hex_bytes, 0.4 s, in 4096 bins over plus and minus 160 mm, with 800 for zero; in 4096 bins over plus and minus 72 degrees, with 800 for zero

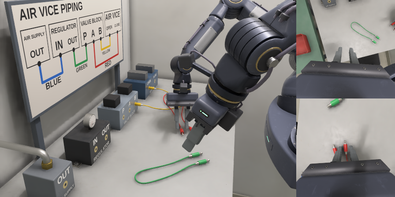R 128 485 859, 2 95 -32, -100 1 -3, 24. L 93 296 459, -32 92 23, 59 0 80, 23. Base. Camera 515, 0 40 92, 100 -1 0

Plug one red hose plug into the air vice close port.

7CF7FB8997F580E7FBFFF800800800800800800CAC800800800
